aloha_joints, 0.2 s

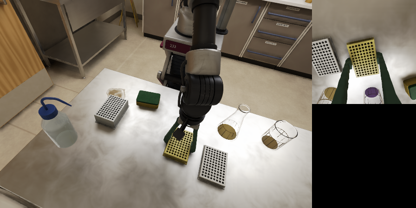R joints -5 58 13 79 -16 44 24, 649 130 898, 0 -1 -100, 0 -100 1, 79. Torso joints 279. Camera 946 111 1409, -64 -18 -75, -35 93 7
[-0.083, 1.004, 0.223, 1.374, -0.286, 0.777, 0.411, 0.82, 0.279]

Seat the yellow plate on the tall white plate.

[-0.081, 0.964, 0.229, 1.379, -0.277, 0.811, 0.406, 0.72, 0.279]
